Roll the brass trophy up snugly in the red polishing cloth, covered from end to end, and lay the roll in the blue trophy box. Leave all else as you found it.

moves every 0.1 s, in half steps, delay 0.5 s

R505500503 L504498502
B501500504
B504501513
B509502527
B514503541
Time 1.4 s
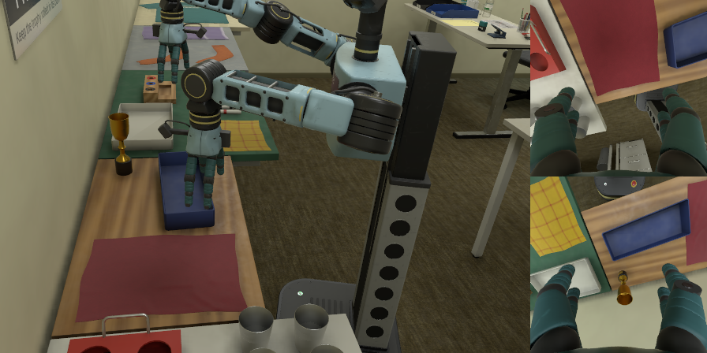C530 R442611574500600500489500401112t519434631i519566631m481566631r481434631e510581602 L475632460500600500512500599111t519566631i519434631m481434631r481566631e548583435

B518503553
L500500500 B521504562
B523505570
B525506575
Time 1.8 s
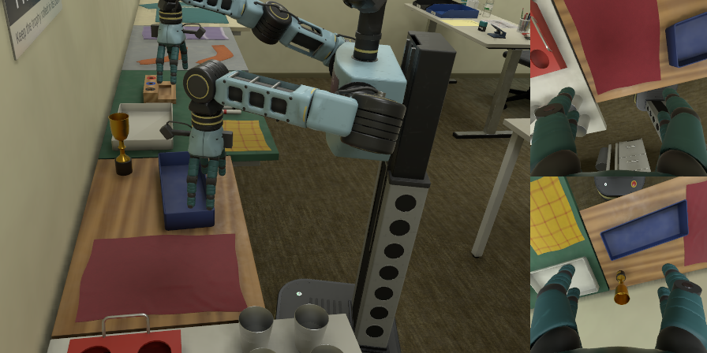C530 R441611571500600500491500400112t519434631i519566631m481566631r481434631e508581601 L477632458500600500509500600111t519566631i519434631m481434631r481566631e549583435

B526506578
B526506577
B524505575
B523505569
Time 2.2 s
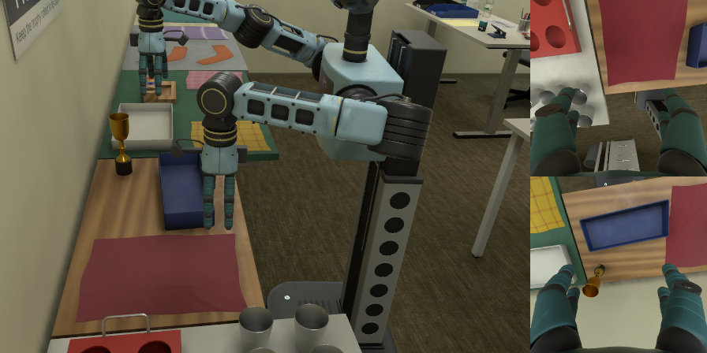C530 R431612544500600500510500400112t519434631i519566631m481566631r481434631e491581584 L487632439500600500491500600111t519566631i519434631m481434631r481566631e563583429

B520504562
B517504552
B513503540
B509501526
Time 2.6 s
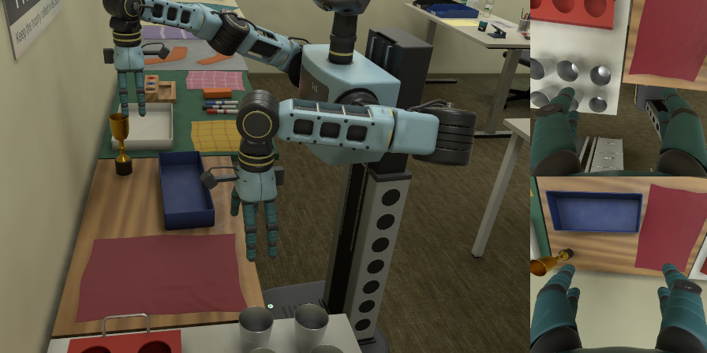C530 R426612508500600500531500405112t519434631i519566631m481566631r481434631e477581562 L505633419500600500469500595111t519566631i519434631m481434631r481566631e581583427

B504500513
hold
hold
hold
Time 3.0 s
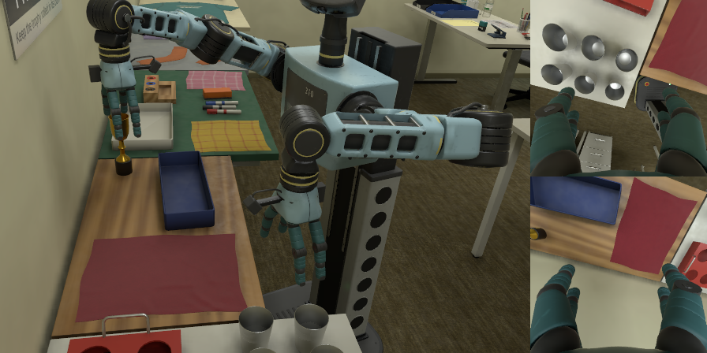C530 R428611486500600500545500411112t519434631i519566631m481566631r481434631e470581547 L518632408500600500455500589111t519566631i519434631m481434631r481566631e592583427

hold
hold
hold
hold
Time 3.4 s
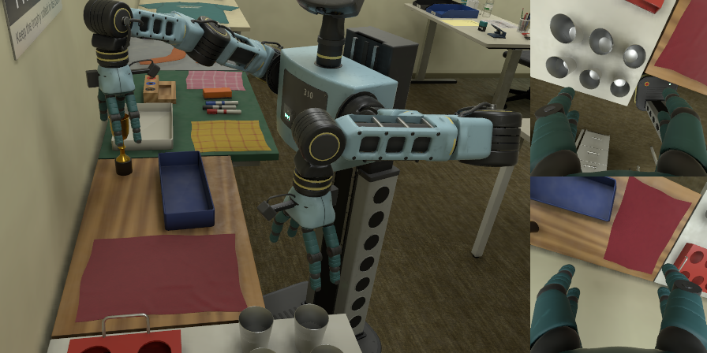C530 R429611481500600500548500412112t519434631i519566631m481566631r481434631e468581542 L522632407500600500452500588111t519566631i519434631m481434631r481566631e596583428

hold
hold
L504500502502496501500
L507504504504488502500
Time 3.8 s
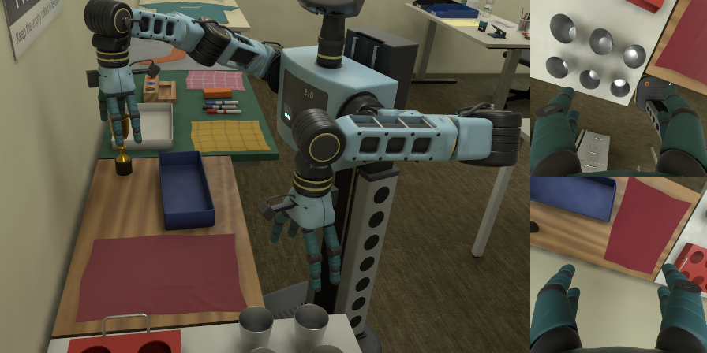C530 R429611480500600500548500412112t519434631i519566631m481566631r481434631e469581542 L522632406500600500452500588111t519566631i519434631m481434631r481566631e595583428

L509506505506482506500
L511510508508474506500e517528498
L510514510511468508500e518538496
L508518515516462509500e517546493
L500522521519460508500e514552491
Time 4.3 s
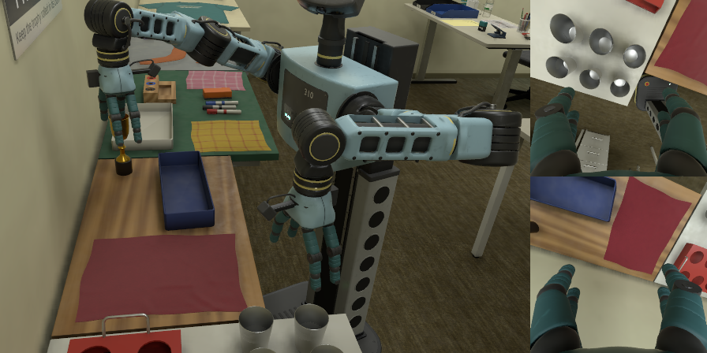C530 R429611481500600500548500412112t519434631i519566631m481566631r481434631e468581542 L522632407500600500452500588111t519566631i519434631m481434631r481566631e596583428

L491524529523458508500e508558489
L481524540524458506500e501564485
L470522547527458505500e492564482
L458518557526460503500e477562476
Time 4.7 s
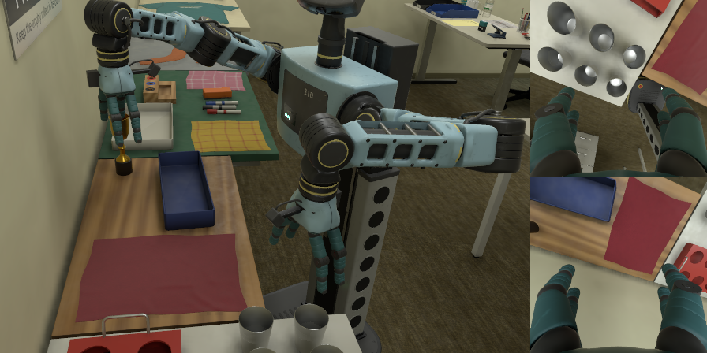C530 R429611481500600500548500412112t519434631i519566631m481566631r481434631e469581542 L523634407495600506439493579111t519566631i519434631m481434631r481566631e599588428

L450514564525464500500e466554475
L442506571521468495500
L440498574518470492500e445536475
Re500500500 L440490577513472489500e438520476
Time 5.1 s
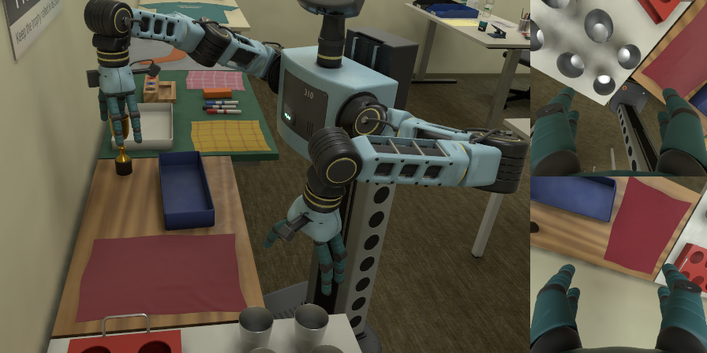C530 R429611481500600500548500412112t519434631i519566631m481566631r481434631e469581541 L522638411489598515424482563111t519566631i519434631m481434631r481566631e600595427

L444484574508472486500e436504479
Re506508492 L450478573500472484500e433486480
L457472568494472481500e433470485
L468474555487472482500e444458490
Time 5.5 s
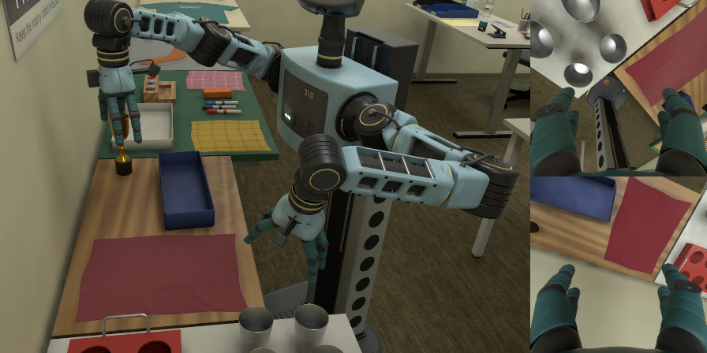C530 R429611481500600500548500412112t519434631i519566631m481566631r481434631e469581541 L514641421484595526413474542111t519566631i519434631m481434631r481566631e596604423

L478474545483472482500e448450495
L486474534480470482500e457444500
L492474523479470484500e464444503
L498476512477470488500e476442507
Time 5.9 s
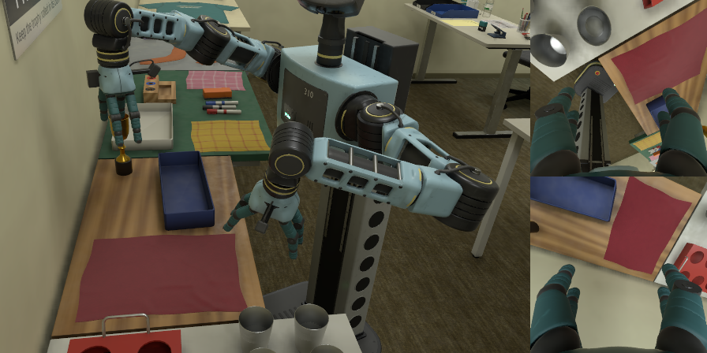C530 R429611481500600500548500412112t519434631i519566631m481566631r481434631e468581542 L504639434488595528405481524111t519566631i519434631m481434631r481566631e583605418

L501478507478472490500e484446509
L504482502480474491500e488454509
L504484500483478493500e491462509
L505488498487484495500e494472508
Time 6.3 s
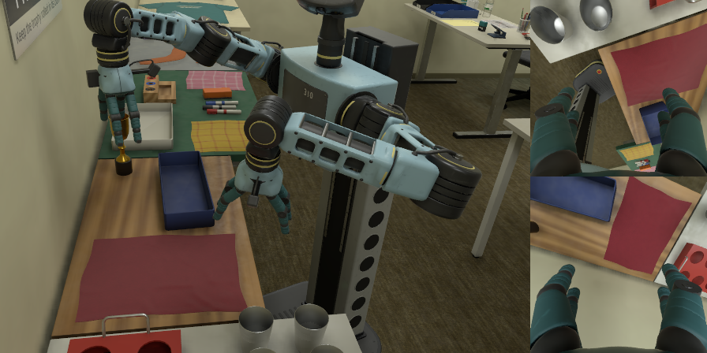C530 R429611481500600500548500412112t519434631i519566631m481566631r481434631e469581542 L500635440494598519401491511111t519566631i519434631m481434631r481566631e577599418

L504490500492490498500e497482505
Le498490504
L502496501498498499500
L501498503
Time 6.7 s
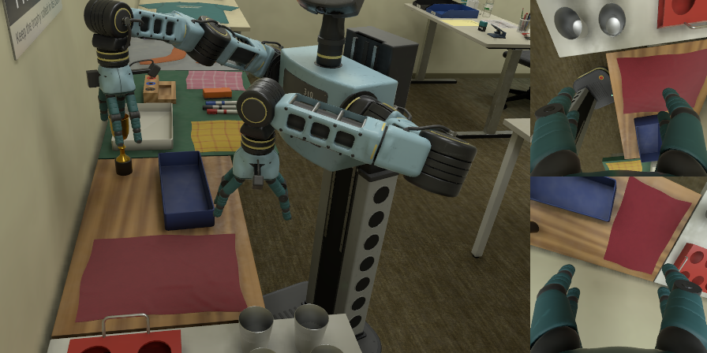C530 R429611481500600500548500412112t519434631i519566631m481566631r481434631e468581542 L500632441498600506400498495111t519566631i519434631m481434631r481566631e574590419

hold
hold
hold
hold
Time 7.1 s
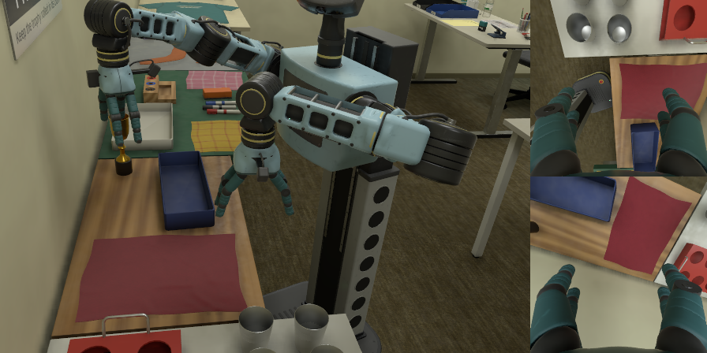C530 R429611481500600500548500412112t519434631i519566631m481566631r481434631e469581542 L501630441500600501401500487111t519566631i519434631m481434631r481566631e574587420

L502498505
hold
hold
L503498504
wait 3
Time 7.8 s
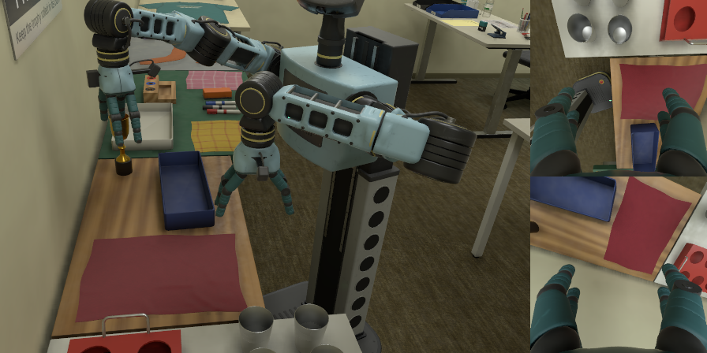C530 R429611481500600500548500412112t519434631i519566631m481566631r481434631e469581542 L501630441500600500401500487111t519566631i519434631m481434631r481566631e573586420

R500506516504492497500t500511500i500490500m500490500r500510500
R499514531507482490500t500512500i500488500m500488500r500512500
R496528559517462482500t500511500i500489500m500489500r500511500
R492538582523446474500t500510499i500490499m500490499r500510499
R490548599532432470500t500510500i500489500m500489500r500511500
R490554608538426468500t500501500i500498500m500498500r500502500e474510527
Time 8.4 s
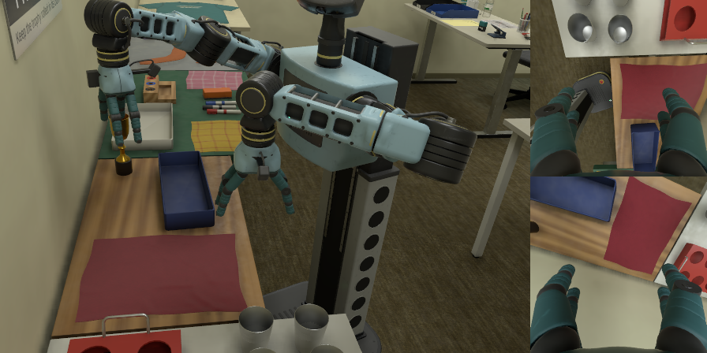C530 R429611481500600500548500412112t519434631i519566631m481566631r481434631e468581542 L501630441500600500401500487111t519566631i519434631m481434631r481566631e573586420

R492556612541422470500t500505501i500491501m500491501r500509501e480494528
R492558616544422474500t500501500i500499500m500499500r500501500e479482534
R492556616548422478500t500507500i500492500m500492500r500508500
R492556616550422484500t500509499i500487499m500487499r500513499
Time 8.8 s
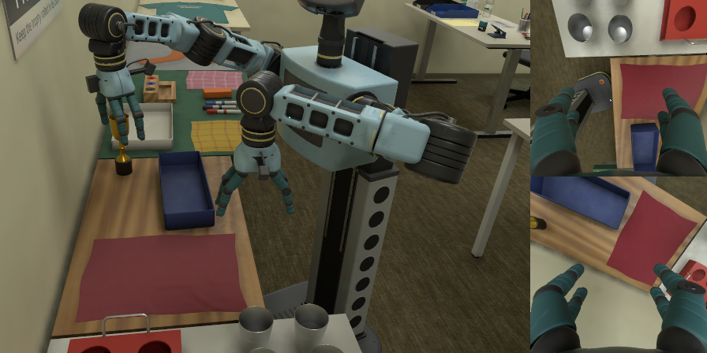C530 R428615488507599508562502422089t519448631i519553631m481553631r481447631e465582545 L501630441500600500401500487111t519566631i519434631m481434631r481566631e573586420

R493556614552422492500t500501500i500498500m500498500r500502500
R493556614552422496500i500502500m500502500r500498500
R495556615553422503500t500496500i500506500m500506500r500494500
R495558615551422507500
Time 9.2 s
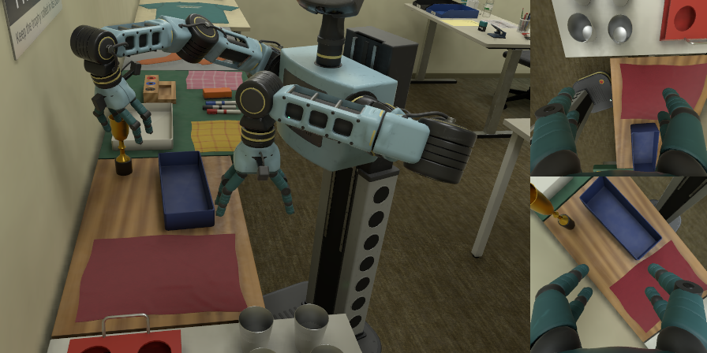C530 R426624505514593534590503456075t519454632i519546632m481546632r481454632e460581551 L501630441500600500401500487111t519566631i519434631m481434631r481566631e574586420

R495558615550422513500
R495558615547422518500
R495558615544422524500
R496556614542424527500e494490533
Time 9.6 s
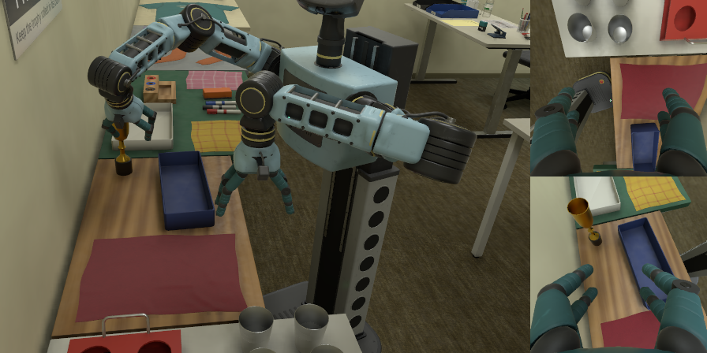C530 R424633524498578562600503499066t519458631i519540632m481540632r481460632e457577559 L501630441500600500401500487111t519566631i519434631m481434631r481566631e574587420

R496552605536430526500e468524551
R497544589529440522500e447558574
R499536565520454518500e444572579
R500524546514470512500e456564565
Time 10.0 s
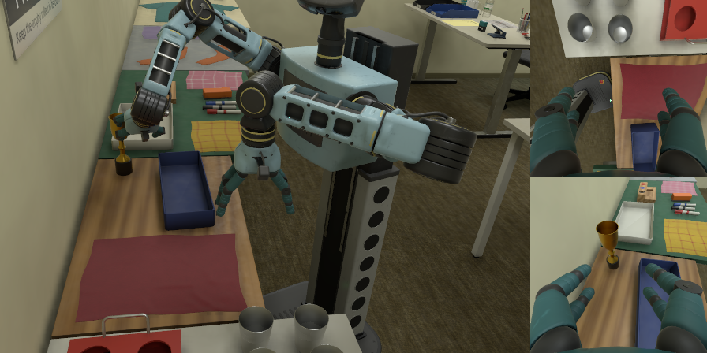C530 R422644545458554573588503548071t519456631i519544631m481544631r481456631e457570568 L501630441500600500401500487111t519566631i519434631m481434631r481566631e574587420

R503514524507484508500e475542539
Re488522518
hold
R501498503
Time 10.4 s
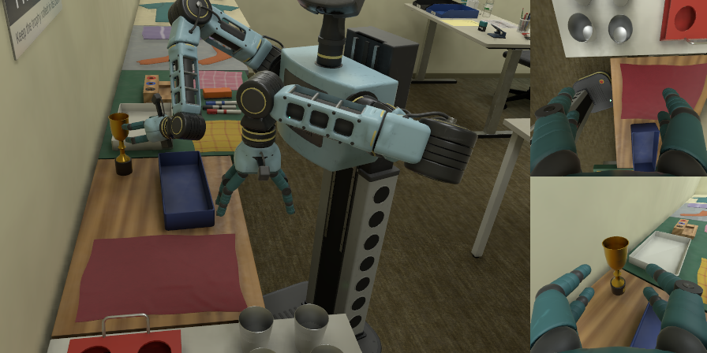C530 R420650560428534561565502576072t519456631i519544631m481544631r481456631e453573575 L501630441500600500401500487111t519566631i519434631m481434631r481566631e574586420

R501498503
hold
hold
hold
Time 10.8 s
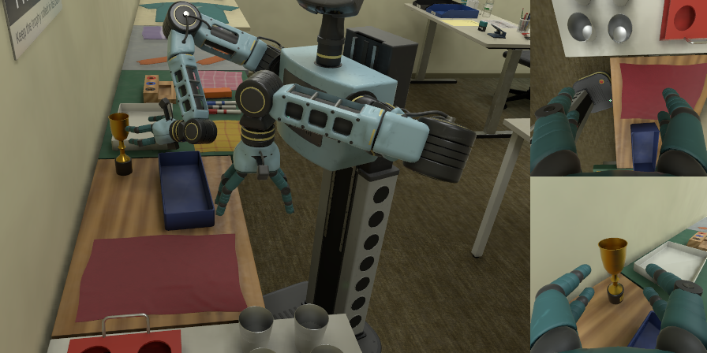C530 R420653565419526552554500584072t519456631i519544631m481544631r481456631e447581583 L501630441500600500401500487111t519566631i519434631m481434631r481566631e573586420

hold
R503498504
hold
hold
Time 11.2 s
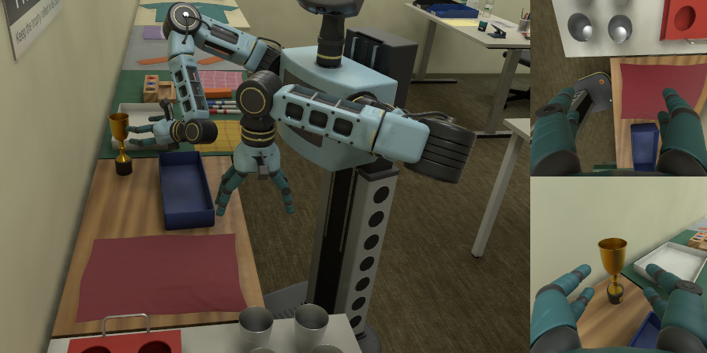C530 R420653565419526552554500584072t519456631i519544631m481544631r481456631e447581584 L501630441500600500401500487111t519566631i519434631m481434631r481566631e573587420

hold
R493504505e495508509
R478508511500498500500e491518525
R456516522e486532551
R439522533e486546565
R426526540e488548573
R423528542t500506500i500495500m500495500r500505500e493546569
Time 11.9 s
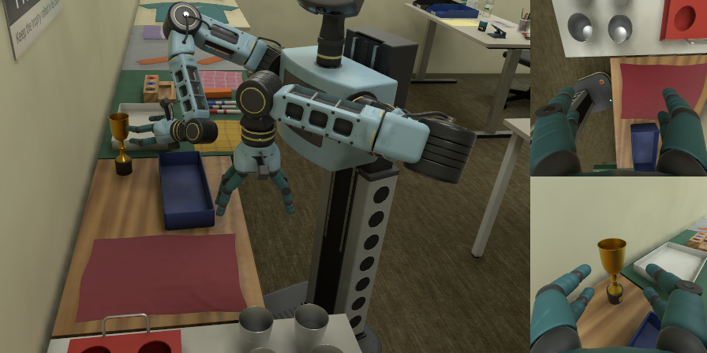C530 R420653565419526552554500584072t519456631i519544631m481544631r481456631e447581584 L501630441500600500401500487111t519566631i519434631m481434631r481566631e573587420

R425526542t500512500i500489500m500489500r500511500e497540560
R434522537t500512500e500530550
R445518534t500512500i500489500m500489500r500511500e502524539
R454514530t500499500i500488500m500488500r500512500e502520530
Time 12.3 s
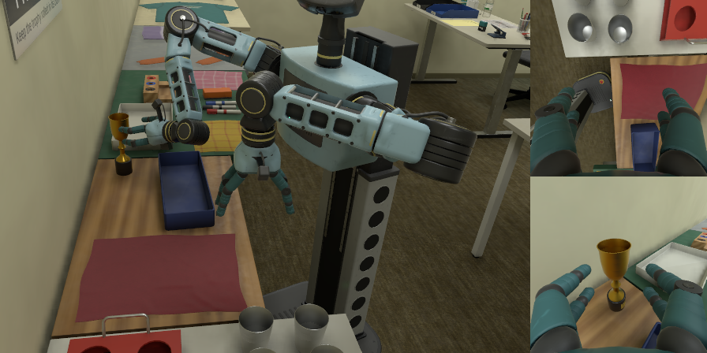C530 R413656569419526552554500584072t519456631i519544631m481544631r481456631e446586590 L501630441500600500401500487111t519566631i519434631m481434631r481566631e573587420

R466510525i500488500m500488500r500512500e502516522
R475506516i500487500m500487500r500513500e502510517
R485502510i500487499m500487499r500513499
Rt500503500i500496499m500496499r500504499
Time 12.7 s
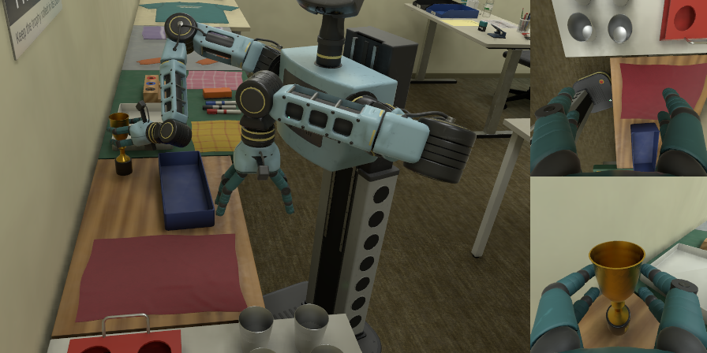C530 R399661575419526552554500584049t519468631i519534632m481534632r481466632e445593602 L501630441500600500401500487111t519566631i519434631m481434631r481566631e574587420

Rt500512498i500488495m500488495r500512495
Rt500505500i500495500m500495500r500505500
Rt500505500i500497501m500497501r500503501
Rt500504501i500500502m500500502r500500502
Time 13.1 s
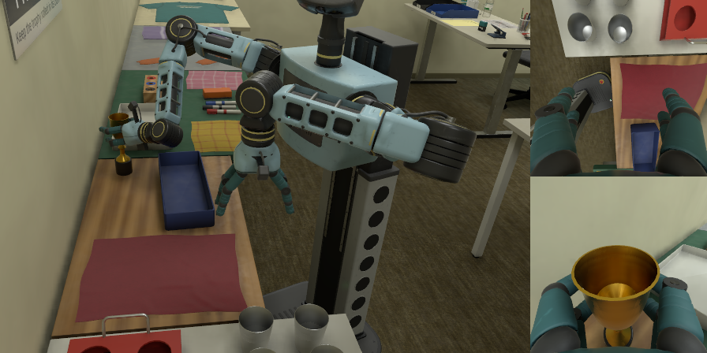C530 R394662579419526552554500584040t519465631i519522632m481522632r481478632e445595605 L501630441500600500401500487111t519566631i519434631m481434631r481566631e574586420

Ri500497501m500497501r500503501
Rt500505500i500496500m500496500r500505500
Rt500505500i500495500m500495500r500505500
Rt500505500i500495500m500495500r500505500
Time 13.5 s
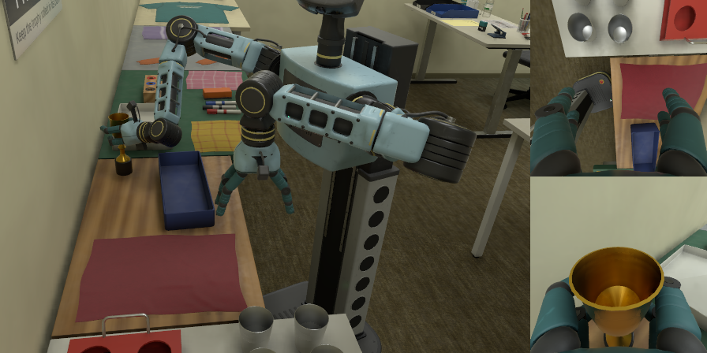C530 R394662579418526552554500584024t519472631i519512630m481512630r481488630e445595606 L501630441500600500401500487111t519566631i519434631m481434631r481566631e573586420

Rt500505500i500501500m500495500r500501500
Rt500505500i500501500m500496500r500499500
Rt500505500m500497500r500499500
Rt500505500
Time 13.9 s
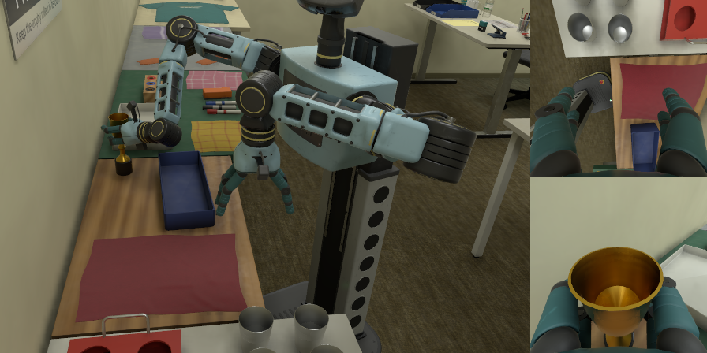C530 R394662579418526552553500584016t519478631i519510631m481510631r481490631e445595606 L501630441500600500401500487111t519566631i519434631m481434631r481566631e573586420

Rt500505500
Rt500502500i500497499m500497499r500503499
Rt500508496i500484493m500484492r500515493
Rt500515492i500474485m500474484r500526485
